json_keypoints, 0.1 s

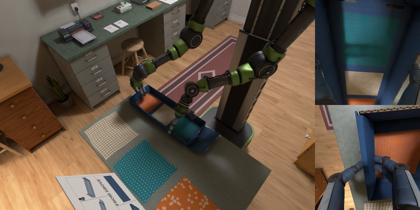R 538 -417 27, 0 5 -100, -5 100 5, 21, tips 0 -16 144, 12 22 146, -12 22 146. L 523 -61 31, 2 -1 -100, 100 5 2, 126, tips 0 101 128, 12 -103 128, -12 -103 128. Base. Camera 1009 341 950, -41 -50 -77, -72 69 -7
{"right": {"points": [538.6, -422.8, 146.5, 539.0, -437.1, 25.6, 537.1, -396.6, 27.6], "thumb": [0.0, -16.1, 144.1], "index": [11.5, 21.6, 146.5], "middle": [-11.5, 21.6, 146.5]}, "left": {"points": [520.6, -60.0, 150.6, 596.1, -56.9, 32.1, 450.2, -64.6, 29.1], "thumb": [0.0, 101.0, 128.2], "index": [11.5, -103.3, 127.7], "middle": [-11.5, -103.1, 127.8]}, "base": [0.0, 0.0, 0.000]}

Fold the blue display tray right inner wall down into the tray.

{"right": {"points": [539.3, -424.7, 146.0, 539.1, -431.0, 25.5, 537.9, -406.4, 26.8], "thumb": [0.0, -13.9, 143.6], "index": [11.5, 17.0, 145.5], "middle": [-11.5, 15.6, 145.5]}, "left": {"points": [519.3, -58.3, 143.2, 593.8, -54.8, 24.2, 447.9, -62.7, 22.3], "thumb": [0.0, 97.4, 131.9], "index": [11.5, -102.2, 128.8], "middle": [-11.5, -99.3, 130.7]}, "base": [-0.1, 0.1, 0.000]}
